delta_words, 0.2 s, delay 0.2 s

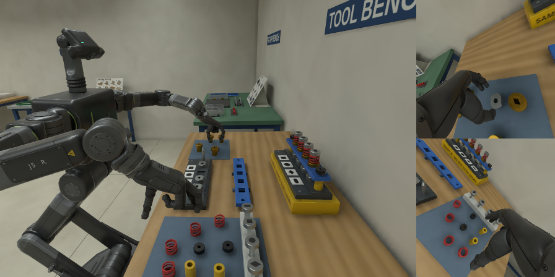R -99 337 440, 0 100 0, 98 0 22, 96, tips 15 -12 123, 23 106 124, 6 106 125, -10 40 66, -21 39 60. L 24 447 1192, 0 100 0, -91 0 -41, 54, tips 15 -13 124, 24 -82 125, 6 -81 125, -10 -40 66, -21 -39 59. Base. Camera 1359, -1 35 94, 100 4 0

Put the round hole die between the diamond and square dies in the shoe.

R right 0 tipaway 0t500500500i500500500r500500501l500500500 L down 33 near 2 ccw 2t500500500i500500500m500500500r500500500l500500500 B500500500
